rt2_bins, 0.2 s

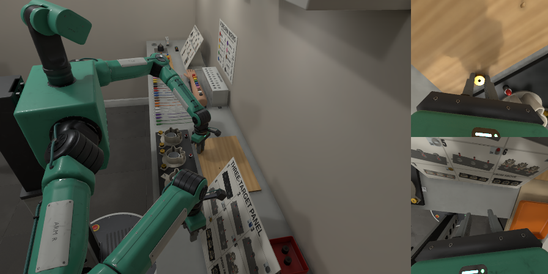R 337 -425 197, 0 0 -100, 15 -99 0, 38. L 563 114 11, 0 0 -100, -80 -60 0, 22. Base. Camera 215 -825 900, 29 73 -62, 94 -34 3

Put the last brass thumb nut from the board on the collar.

0 128 128 128 128 128 128 166 128 128 131 128 128 128 255 128 128 128
